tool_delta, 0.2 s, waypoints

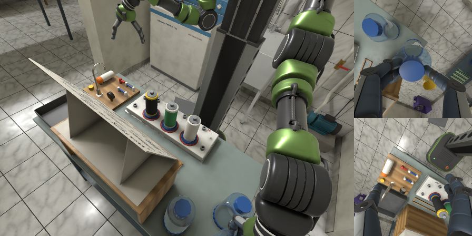R -195 445 887, 0 100 0, 100 0 1, 126, tips 0 -75 145, 12 74 146, -12 74 146. L 190 465 28, -1 100 0, -15 0 -99, 40, tips 0 28 144, 12 -29 146, -12 -29 146. Base. Camera 750, 9 76 65, 99 -12 0

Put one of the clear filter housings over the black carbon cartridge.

R501500500t500500500i500500500m500500500 L500497480500500500485t500479493i500517495m500518495 B500500500
